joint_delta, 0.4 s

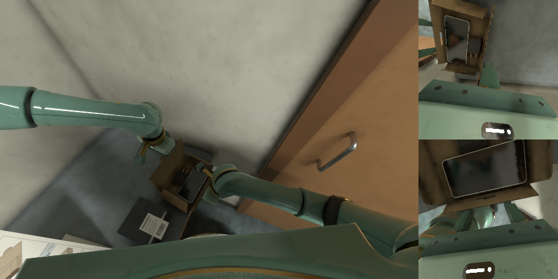R joints 24 23 -67 111 51 -94 -139, 309 -19 817, 17 26 -95, 84 -55 0, 66. L joints 94 31 -116 108 103 -77 67, 407 133 940, 0 0 -100, 54 84 0, 0. Torso joints 405. Base. Head -5 54. Camera 118 -6 1432, 59 -5 -81, -9 -100 0

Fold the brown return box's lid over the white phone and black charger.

R480508510501432611450500 L499512501494503500480500 B500500500
